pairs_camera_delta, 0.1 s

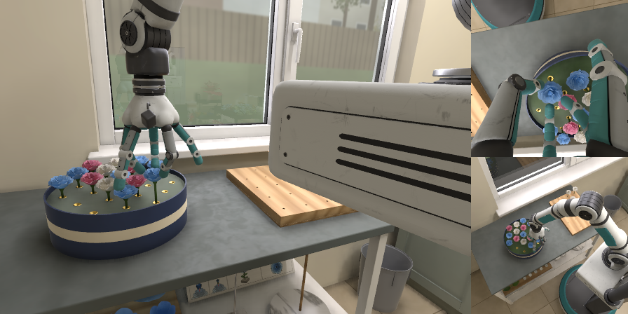R -166 23 565, -2 95 30, -77 -21 60, 39, tips 0 -27 146, 94 -30 143, 17 23 146, -15 22 147, -93 -30 143. Base. Camera 347, 3 -96 -28

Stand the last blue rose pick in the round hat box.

position x=+0 y=+6 z=+2 grip=-15 thumb thumb_x=+0 thumb_y=+6 thumb_z=-3 index index_x=-3 index_y=+1 index_z=+1 middle middle_x=-3 middle_y=-7 middle_z=-3 ring ring_x=+2 ring_y=-2 ring_z=-1 little little_x=+2 little_y=+1 little_z=+1
